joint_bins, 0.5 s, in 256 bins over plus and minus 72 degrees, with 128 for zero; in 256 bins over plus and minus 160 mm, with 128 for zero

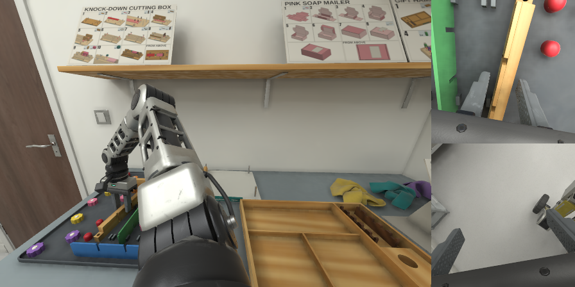R joints 146 53 -123 120 -51 115 -169, 272 -289 252, -32 -34 -88, -73 68 0, 110. L joints 23 125 -147 81 27 51 108, -216 598 44, -3 -8 -100, -93 36 0, 36. Torso joints 389. Base. Head 80 18. Camera 56 92 447, 17 94 -31, 98 -17 0

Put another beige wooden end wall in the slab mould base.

128 128 128 128 128 128 128 255 130 128 128 128 125 126 130 73 128 128 128 128 128 128
